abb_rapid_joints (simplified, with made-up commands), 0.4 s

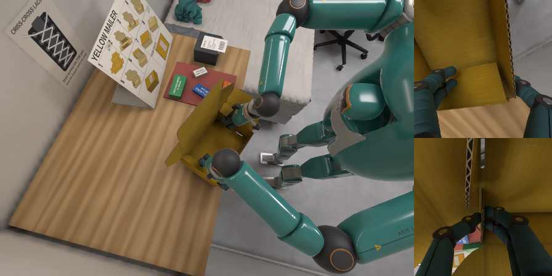R joints 93 29 -88 91 61 -84 26, 517 -32 52, 38 -20 -90, 48 88 1, 0, tips 0 -9 145, 12 6 146, -12 4 146. L joints 71 44 -50 77 69 -90 -7, 566 193 57, 6 -4 -100, -66 75 -7, 87, tips 0 53 146, 12 -51 147, -12 -52 147. Torso joints 469. Base. Camera 615 307 741, -3 -35 -94, -100 -5 5
T_ROB_R: MoveAbsJ [93.5,28.5,-87.6,91.0,60.6,-84.5,25.8], v10, fine, tool0;
T_ROB_R: g_MoveTo 0.0;
T_ROB_R: Set_thumb [0.0,-8.7,144.5];
T_ROB_R: Set_index [11.5,5.8,146.5];
T_ROB_R: Set_middle [-11.5,4.0,145.8];
T_ROB_L: MoveAbsJ [70.7,43.7,-49.9,76.9,69.3,-90.4,-6.6], v10, fine, tool0;
T_ROB_L: g_MoveTo 86.9;
T_ROB_L: Set_thumb [0.0,52.7,145.6];
T_ROB_L: Set_index [11.5,-51.2,146.9];
T_ROB_L: Set_middle [-11.5,-51.5,146.8];
Set_torso [469.5];
Set_base [0.0,0.0,0.0];

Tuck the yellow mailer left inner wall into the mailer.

T_ROB_R: MoveAbsJ [92.9,28.2,-88.0,90.3,60.6,-83.7,25.2], v20, fine, tool0;
T_ROB_R: Set_thumb [0.0,15.3,130.6];
T_ROB_R: Set_index [11.5,-14.5,135.9];
T_ROB_R: Set_middle [-11.5,-14.7,136.2];
T_ROB_L: MoveAbsJ [72.1,45.4,-54.3,78.2,67.5,-87.6,-20.0], v50, fine, tool0;
T_ROB_L: g_MoveTo 98.2;
T_ROB_L: Set_thumb [0.0,57.7,145.6];
T_ROB_L: Set_index [11.5,-56.2,146.9];
T_ROB_L: Set_middle [-11.5,-59.6,146.7];
Set_base [0.0,0.1,0.0];
